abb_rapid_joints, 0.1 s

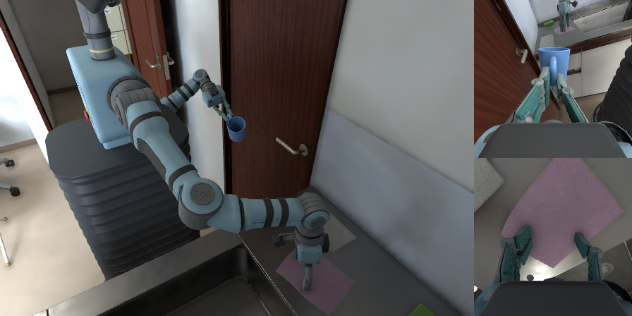R joints -1 72 69 73 -78 15, 293 -607 17, 7 -4 -100, -58 -82 -1, 78. L joints 24 2 95 73 -98 -78, 410 5 132, 2 -94 -34, -96 7 -26, 10. Torso joints 357. Camera -91 -896 745, 40 67 -62, 86 -51 0
T_ROB_R: MoveAbsJ [-1.3,72.0,68.7,72.9,-77.7,15.0], vmax, fine, tool0;
T_ROB_R: g_MoveTo 77.6;
T_ROB_L: MoveAbsJ [23.6,1.8,95.4,73.4,-98.3,-78.1], vmax, fine, tool0;
T_ROB_L: g_MoveTo 9.7;
Set_torso [356.5];

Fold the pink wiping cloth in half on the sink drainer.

T_ROB_R: MoveAbsJ [-0.9,71.7,68.3,72.7,-78.1,14.6], vmax, fine, tool0;
T_ROB_L: g_MoveTo 0.0;
